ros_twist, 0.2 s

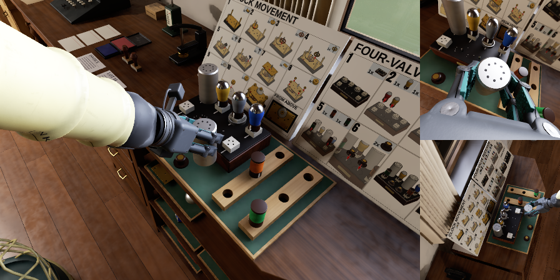R 770 -223 145, 68 19 -71, 28 -96 0, 54. Camera 553 -599 596, 37 58 -73, 84 -54 -1

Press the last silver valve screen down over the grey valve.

twist: {linear: {x: 0.079, y: 0.035, z: 0.174}, angular: {x: -0.01, y: 0.00, z: 1.47}}
gripper: {position: 0.045}
